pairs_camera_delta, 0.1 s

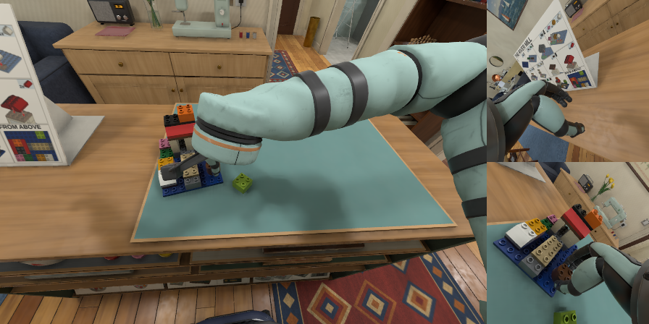R -66 6 385, -5 64 77, -33 -73 59, 25, tips 12 19 104, 18 58 105, 3 56 105. L -366 7 224, -5 64 77, 74 54 -40, 44, tips 12 -11 104, 18 -67 105, 3 -67 105. Base. Head -9 32. Camera 346, 5 -64 -77

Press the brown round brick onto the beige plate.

R: position x=+0 y=+0 z=+0 rotation rx=+0.5 ry=-0.6 rz=-0.1 grip=-15 thumb thumb_x=+1 thumb_y=+14 thumb_z=-3 index index_x=-1 index_y=-9 index_z=-2 middle middle_x=+0 middle_y=-5 middle_z=-1 | L: position x=+0 y=+0 z=+0 rotation rx=+0.0 ry=+0.0 rz=+0.0 grip=+1 thumb thumb_x=+0 thumb_y=+0 thumb_z=+0 index index_x=+0 index_y=+0 index_z=+0 middle middle_x=+0 middle_y=+0 middle_z=+0 | base forward=+0 left=+0 turn_left=+0.0
